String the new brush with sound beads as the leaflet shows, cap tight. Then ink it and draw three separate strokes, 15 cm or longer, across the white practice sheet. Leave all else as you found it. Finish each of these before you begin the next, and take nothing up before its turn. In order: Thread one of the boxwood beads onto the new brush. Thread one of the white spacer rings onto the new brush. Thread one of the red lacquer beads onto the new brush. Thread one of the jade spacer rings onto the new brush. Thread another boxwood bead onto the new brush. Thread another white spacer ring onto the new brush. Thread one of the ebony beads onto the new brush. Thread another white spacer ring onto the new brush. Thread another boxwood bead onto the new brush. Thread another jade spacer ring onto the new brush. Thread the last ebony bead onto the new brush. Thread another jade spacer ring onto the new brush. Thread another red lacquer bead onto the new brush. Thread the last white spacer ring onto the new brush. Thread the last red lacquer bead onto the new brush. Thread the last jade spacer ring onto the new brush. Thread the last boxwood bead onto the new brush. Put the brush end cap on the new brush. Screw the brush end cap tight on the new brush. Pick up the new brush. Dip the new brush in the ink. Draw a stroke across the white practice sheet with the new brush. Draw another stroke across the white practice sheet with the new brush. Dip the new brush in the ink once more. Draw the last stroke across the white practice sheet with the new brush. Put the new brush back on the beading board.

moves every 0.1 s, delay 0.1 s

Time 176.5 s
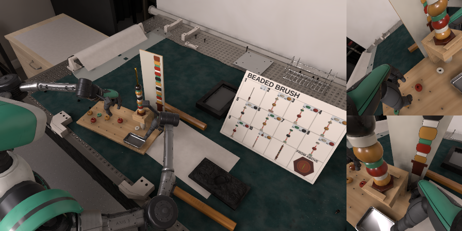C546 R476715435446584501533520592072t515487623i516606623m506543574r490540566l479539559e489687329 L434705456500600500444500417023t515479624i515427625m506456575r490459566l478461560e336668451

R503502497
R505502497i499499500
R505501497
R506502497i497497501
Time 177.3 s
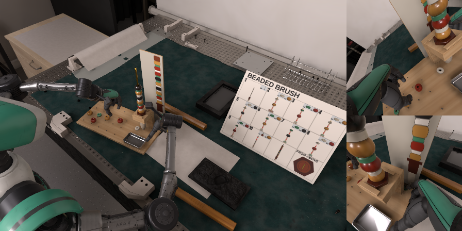C546 R479715433446584501533520592072t515487623i516606624m506543574r490540566l479539559e490687327 L434705456500600500444500417023t515479624i515427625m506456575r490459566l478461560e336668451

hold
R501503499i497497501
Ri498496501
hold
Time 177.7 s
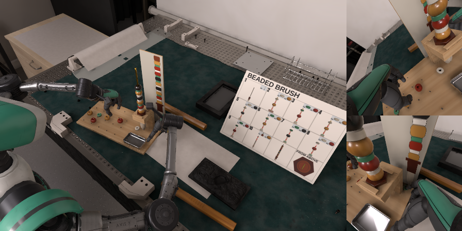C546 R479715433446584501533520592072t515487623i515606623m506543574r490540566l479539559e490687327 L434705456500600500444500417023t515479624i515427625m506456575r490459566l478461560e336668451

hold
hold
hold
Ri499495501
Ri499494501
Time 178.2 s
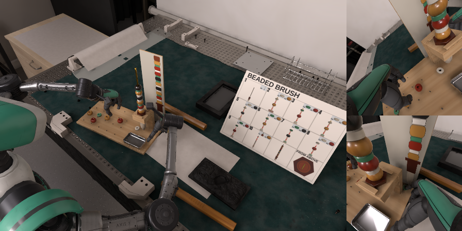C546 R479715433446584502533520592072t515487623i515606623m506543574r490540566l479539559e490687327 L434705456500600500444500417023t515479624i515427625m506456575r490459566l478461560e336668451

Ri499492502
Ri500490503
Ri500489503
Ri500489503
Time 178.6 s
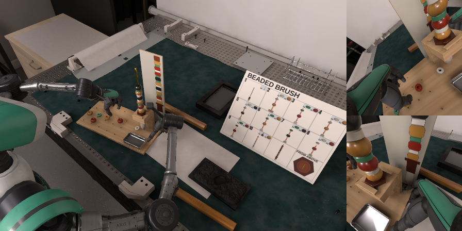C546 R480715433446584502534519592070t515487623i515601625m506543574r490540566l479539559e490687327 L434705456500600500444500417023t515479624i515427625m506456575r490459566l478461560e336668451

hold
hold
Ri501497500
Ri501502499
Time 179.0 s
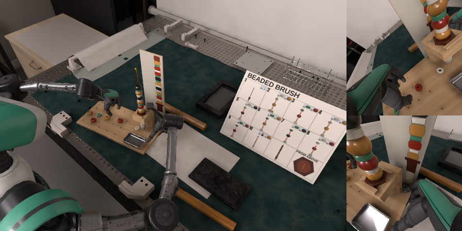C546 R479716433446584501533521592065t515487623i515592627m506543574r490540566l479539559e490687327 L434705456500600500444500417023t515479624i515427625m506456575r490459566l478461560e336668451

Ri500511498
Ri500510498
Ri500509498
hold
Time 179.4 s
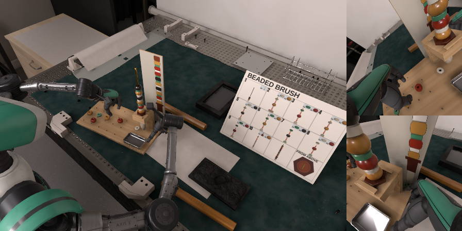C546 R479716433446584500533521592070t515487623i515601625m506543574r490540566l479539559e490687327 L434705456500600500444500417023t515479624i515427625m506456575r490459566l478461560e336668451

hold
hold
R499498500
R499496501
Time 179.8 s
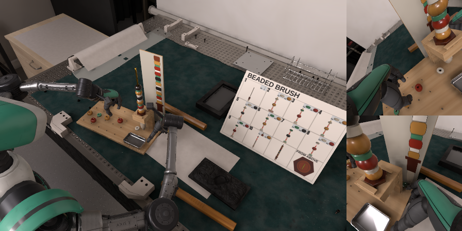C546 R479716433446584500533521592072t515487623i515605624m506543574r490540566l479539559e490687327 L434705456500600500444500417023t515479624i515427625m506456575r490459566l478461560e336668451

R500495500
R500496499
R500497499
R500497500
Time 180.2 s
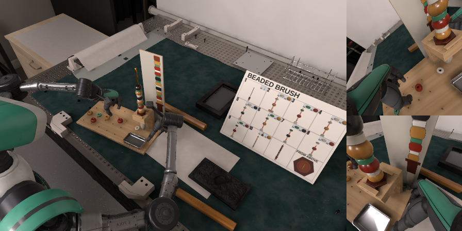C546 R479714433446584500533521592072t515487623i515605624m506543574r490540566l479539559e490686327 L434705456500600500444500417023t515479624i515427625m506456575r490459566l478461560e336668451

R500495500
R499493500
hold
hold
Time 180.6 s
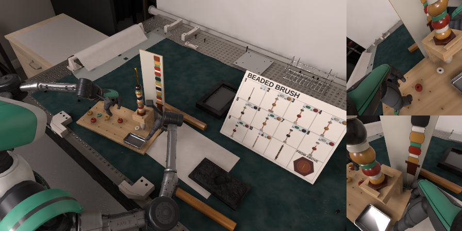C546 R479712433446584500533521592072t515487623i515605624m506543574r490540566l479539559e490685328 L434705456500600500444500417023t515479624i515427625m506456575r490459566l478461560e336668451

hold
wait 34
R496500495502500499500
R492501491503500499500
R489502488504500498500
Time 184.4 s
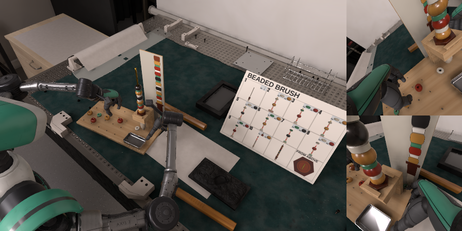C546 R478713432446584502533519592072t515487623i515605624m506543574r490540566l479539559e491686325 L434705456500600500444500417023t515479624i515427625m506456575r490459566l478461560e336668451

R489502489504500498500
R493501493
R497500498
hold
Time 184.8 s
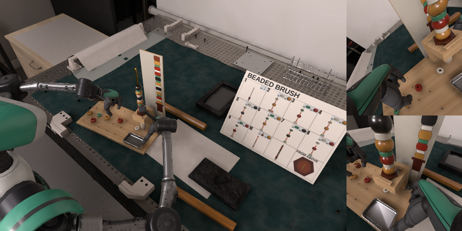C546 R475713429448585505534515593072t515487623i515605624m506543574r490540566l479539559e492688320 L434705456500600500444500417023t515479624i515427625m506456575r490459566l478461560e336668451

hold
hold
Ri500501499
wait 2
Ri501504499
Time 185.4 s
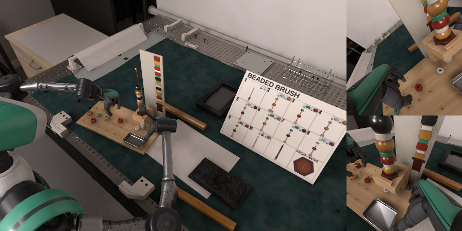C546 R475713429448585505534515593070t515488623i515602625m506543574r490540566l479539559e492688320 L434705456500600500444500417023t515479624i515427625m506456575r490459566l478461560e336668451

Ri501503499
hold
Ri502502499
Ri503503499
Ri503503499
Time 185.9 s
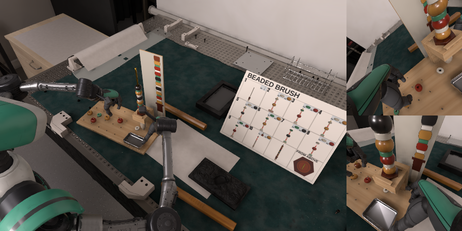C546 R475713429448585505534515593070t515488623i516603625m506543574r490540566l479539559e492688320 L434705456500600500444500417023t515479624i515427625m506456575r490459566l478461560e336668451

hold
Ri502503499
hold
hold
Ri501503499
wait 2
R502500498
R504500496
R506500495i500502499
R506499495i502502499
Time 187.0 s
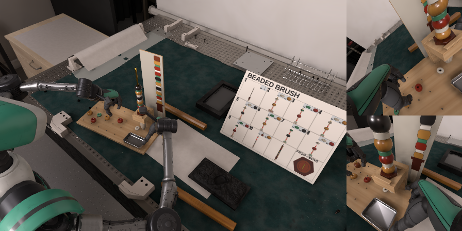C546 R476713428448585505534515593070t515488623i517602625m506543574r490540566l479539559e492688319 L434705456500600500444500417023t515479624i515427625m506456575r490459566l478461560e336668451

Ri503503499
R502500499i503503499
Ri503502499
hold
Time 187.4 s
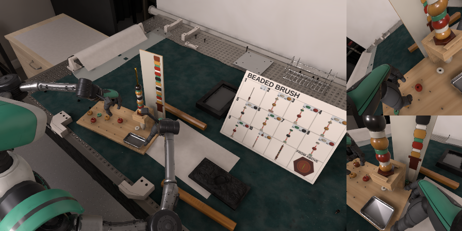C546 R477713427448585505534515593069t515488623i520600626m506543574r490540566l479539559e492688319 L434705456500600500444500417023t515479624i515427625m506456575r490459566l478461560e336668451

hold
R500499499i501503499
Ri501503499
hold
Ri500503499
Ri500503499
hold
hold
Ri500503499
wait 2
R499499500i501508497
R498498500
Ri501508497
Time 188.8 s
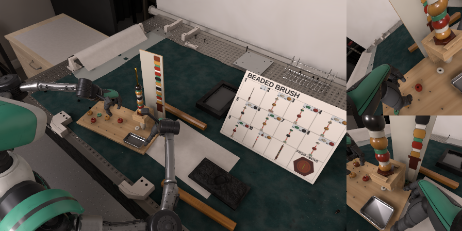C546 R477713427448585505534515593069t515487623i522600626m506543574r490540566l479539559e492687318 L434705456500600500444500417023t515479624i515427625m506456575r490459566l478461560e336668451

Ri500508497
Ri500508497
Ri500508497
Ri500509496
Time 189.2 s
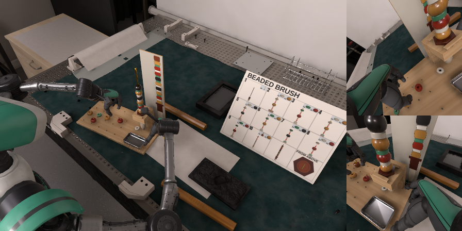C546 R477713427448585505534515593072t515487623i522606624m506543574r490540566l479539559e492687319 L434705456500600500444500417023t515479624i515427625m506456575r490459566l478461560e336668451

Ri501508496
Ri501508496
Ri501508496
Ri501508496
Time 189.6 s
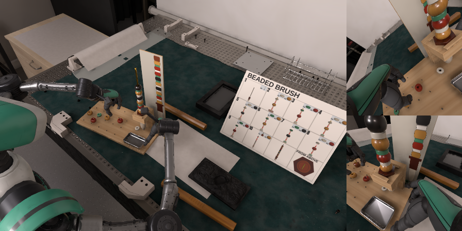C546 R477713427448585505534515593075t515488623i523611622m506543574r490540566l479539559e492687319 L434705456500600500444500417023t515479624i515427625m506456575r490459566l478461560e336668451

Ri501508496
Ri501508496
Ri501508496
Ri501507495
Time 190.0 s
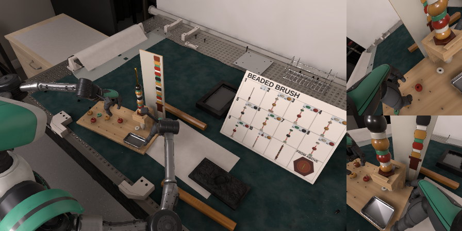C546 R477713427448585505534515593079t515488623i524620618m506543574r490540566l479539559e492687319 L434705456500600500444500417023t515479624i515427625m506456575r490459566l478461560e336668451

Ri501507495
Ri500507495
Ri500507495
Ri500507495
Ri501507495
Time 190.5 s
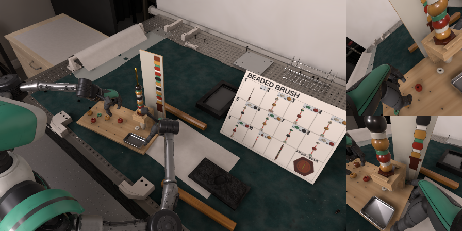C546 R477713427448585505534515593082t515488623i524625614m506543574r490540566l479539559e492687319 L434705456500600500444500417023t515479624i515427625m506456575r490459566l478461560e336668451

Ri501507495
Ri501506495
Ri500503497
hold
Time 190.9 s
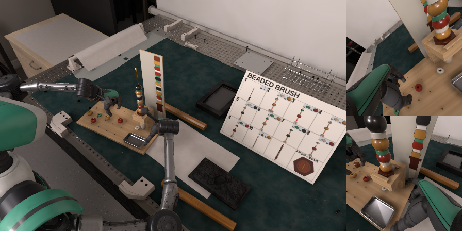C546 R477713427448585505534515593085t515488623i525631610m506543574r490540566l479539559e492687318 L434705456500600500444500417023t515479624i515427625m506456575r490459566l478461560e336668451

Ri500503497
hold
hold
R500503505497495501500
R499506510494491502500
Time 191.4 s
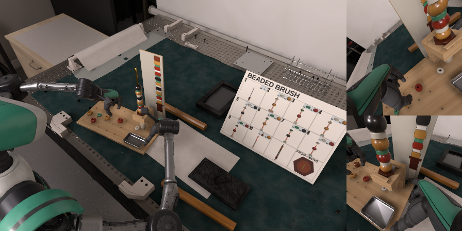C546 R477713427448585503531516594084t515488623i524630610m506543574r490540566l479539559e492687320 L434705456500600500444500417023t515479624i515427625m506456575r490459566l478461560e336668451

R499507509495493502500
R499506504
R500505500
R499504499
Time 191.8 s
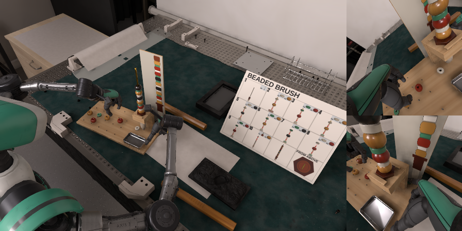C546 R477716429446584495525521594084t515488623i524630610m506543574r490540566l479539559e491687325 L434705456500600500444500417023t515479624i515427625m506456575r490459566l478461560e336668451

R499504500
R500504501
R501504501
R501503500
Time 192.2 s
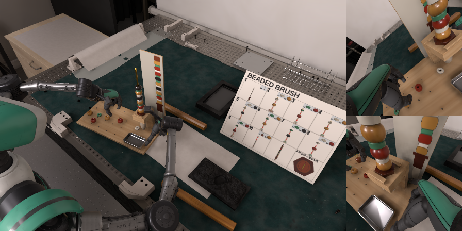C546 R477718430446584496525521594084t515488623i524630610m506543574r490540566l479539559e490688325 L434705456500600500444500417023t515479624i515427625m506456575r490459566l478461560e336668451

R500502500
Ri501507494
hold
Ri501506494
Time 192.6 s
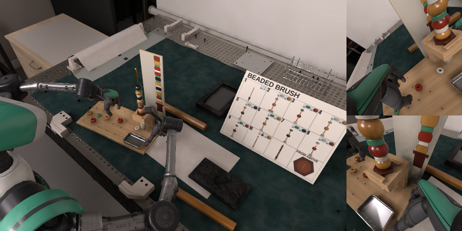C546 R477719430446584496525521594087t515488623i525635606m506543574r490540566l479539559e490688325 L434705456500600500444500417023t515479624i515427625m506456575r490459566l478461560e336668451

Ri500503497
R501499498i500504495
R502499497i500506493
R502499496
R501499495i499506493
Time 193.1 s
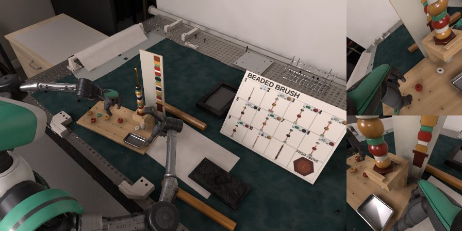C546 R477719429446584496525521594087t515488623i525636605m506543574r490540566l479539559e490688324 L434705456500600500444500417023t515479624i515427625m506456575r490459566l478461560e336668451

R501499495
R501500496
R501500496
R501500495
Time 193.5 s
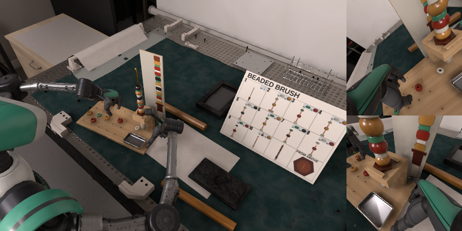C546 R478719427446584496525521594089t515488623i524639602m506543574r490540566l479539559e491688323 L434705456500600500444500417023t515479624i515427625m506456575r490459566l478461560e336668451

hold
hold
hold
R498499499
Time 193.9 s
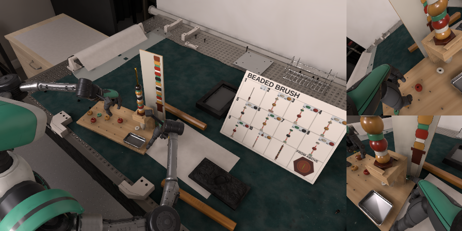C546 R478718426446584496525521594089t515488623i524639602m506543574r490540566l479539559e491688322 L434705456500600500444500417023t515479624i515427625m506456575r490459566l478461560e336668451

R495498497
R494498496
R494498497
hold
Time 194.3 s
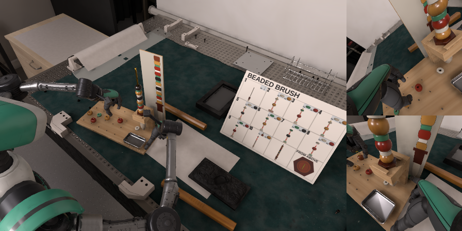C546 R476718425446584496525521594089t515488623i524639602m506543574r490540566l479539559e491688321 L434705456500600500444500417023t515479624i515427625m506456575r490459566l478461560e336668451

hold
hold
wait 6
R499500502
R498501505
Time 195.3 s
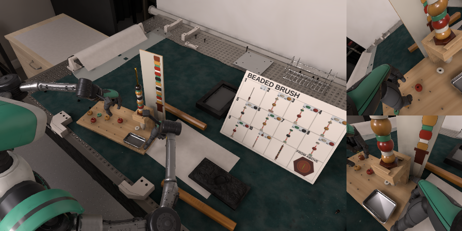C546 R475718425446584496525521594089t515488623i524639602m506543574r490540566l479539559e491688321 L434705456500600500444500417023t515479624i515427625m506456575r490459566l478461560e336668451

R498501506
R499501506
R499501504
R500502502
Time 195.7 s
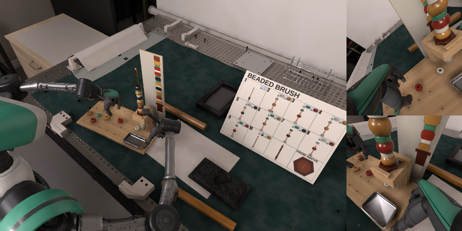C546 R475719428446584496525521594089t515488623i524639602m506543574r490540566l479539559e491688323 L434705456500600500444500417023t515479624i515427625m506456575r490459566l478461560e336668451

R500503500
R500504500
hold
Ri500503496
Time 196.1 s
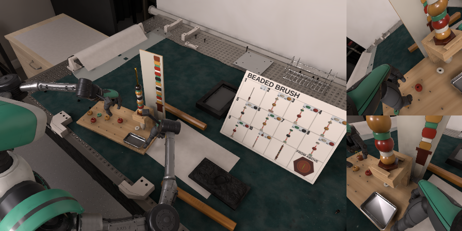C546 R475720428446584496525521595089t515488623i524640601m506543574r490540566l479539559e490689323 L434705456500600500444500417023t515479624i515427625m506456575r490459566l478461560e336668451

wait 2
R500500499
R500501499
R500501498
R501500496
R501500495
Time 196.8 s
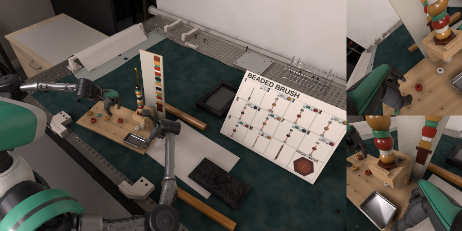C546 R475720427446584496525521595090t515488623i525641600m506543574r490540566l479539559e491689322 L434705456500600500444500417023t515479624i515427625m506456575r490459566l478461560e336668451

R500500496
R500500496
R500500496
hold
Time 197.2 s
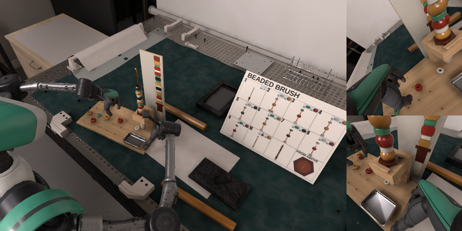C546 R475720426446584496525521595090t515488623i525641600m506543574r490540566l479539559e491689320 L434705456500600500444500417023t515479624i515427625m506456575r490459566l478461560e336668451

hold
hold
R501500498
R502500496
R502500495
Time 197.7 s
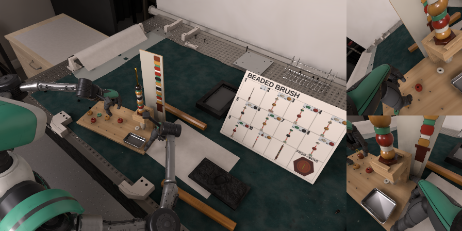C546 R476720424446584496525521595090t515488623i525641600m506543574r490540566l479539559e491689320 L434705456500600500444500417023t515479624i515427625m506456575r490459566l478461560e336668451

R501500495
R501500495
R502500495
R502500495
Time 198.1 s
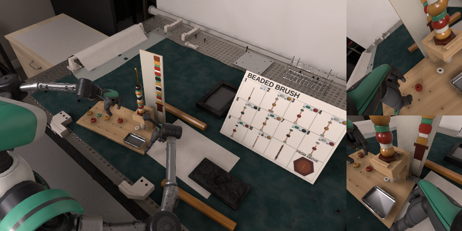C546 R476720422446584496525521595090t515488623i525641600m506543574r490540566l479539559e492689318 L434705456500600500444500417023t515479624i515427625m506456575r490459566l478461560e336668451

R501500494
R500500494
R500500494
R499500495
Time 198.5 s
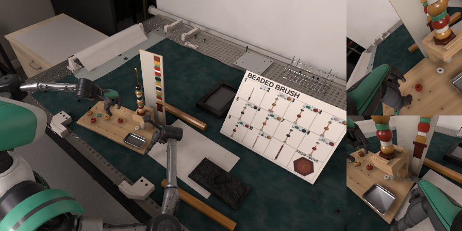C546 R477720420446584496525521595090t515488623i525641600m506543574r490540566l479539559e492689315 L434705456500600500444500417023t515479624i515427625m506456575r490459566l478461560e336668451

R499500496
R498500496
R498500496
hold
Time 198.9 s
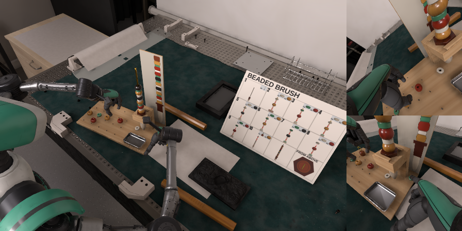C546 R476720419446584496525521595090t515488623i525641600m506543574r490540566l479539559e492689314 L434705456500600500444500417023t515479624i515427625m506456575r490459566l478461560e336668451

hold
hold
R499500497
R498500495
R497500494
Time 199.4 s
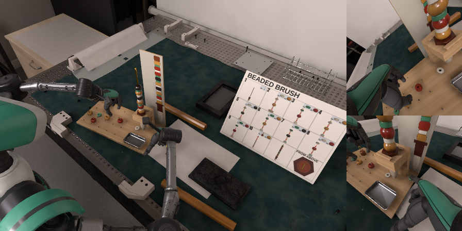C546 R476720418446584496525521595090t515488623i525641600m506543574r490540566l479539559e492689313 L434705456500600500444500417023t515479624i515427625m506456575r490459566l478461560e336668451

R497500494
R497499494
R497499495
R497500495
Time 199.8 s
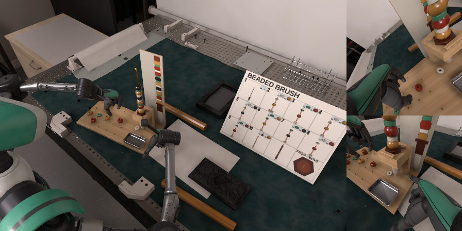C546 R474720415446584496525521595090t515488623i524641600m506543574r490540566l479539559e493689310 L434705456500600500444500417023t515479624i515427625m506456575r490459566l478461560e336668451

R497500495
R497499494
R498499494
R498500494i500503497
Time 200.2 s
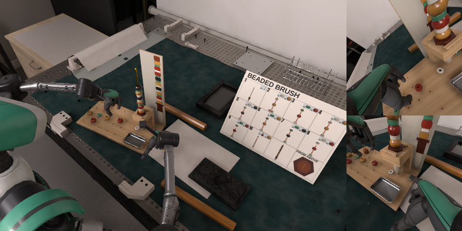C546 R473720413446584496525521594090t515488623i524641600m506543574r490540566l479539559e493689308 L434705456500600500444500417023t515479624i515427625m506456575r490459566l478461560e336668451

R498500495i500504496
R498500497i499504495
hold
hold
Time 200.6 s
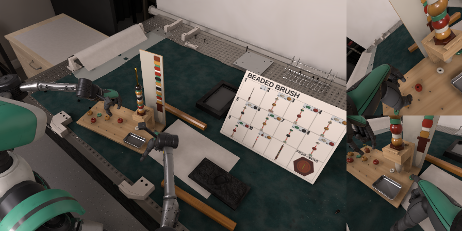C546 R473720412446584496525521594092t515488623i523645595m506543574r490540566l479539559e493689307 L434705456500600500444500417023t515479624i515427625m506456575r490459566l478461560e336668451

hold
R500496499
R501492499
R503488501
R505487504
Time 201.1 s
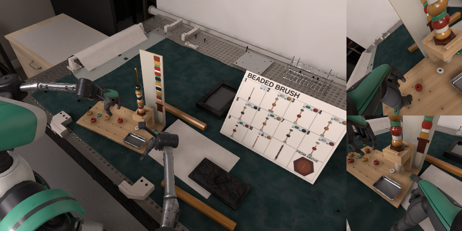C546 R473718412446584496525521594092t515488623i523645595m506543574r490540566l479539559e493688307 L434705456500600500444500417023t515479624i515427625m506456575r490459566l478461560e336668451

R506485506
R506485506
R504490503
hold
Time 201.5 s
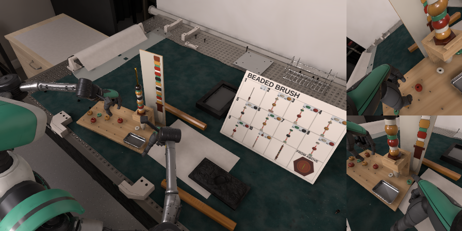C546 R475712414446584496525521594092t515488623i523645595m506543574r490540566l479539559e494686310 L434705456500600500444500417023t515479624i515427625m506456575r490459566l478461560e336668451

hold
R500500500
Rt500504501i497488512
Rt500501500i492466526
Rt500499500
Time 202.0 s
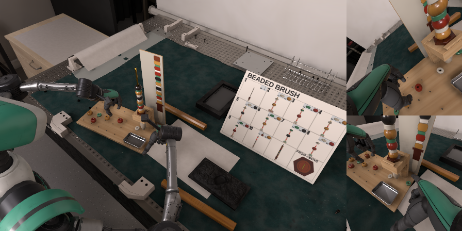C546 R476712414446584496525521594086t515489623i521638603m506543574r490540566l479539559e494686310 L434705456500600500444500417023t515479624i515427625m506456575r490459566l478461560e336668451

hold
Ri499489505
Ri500493503
hold
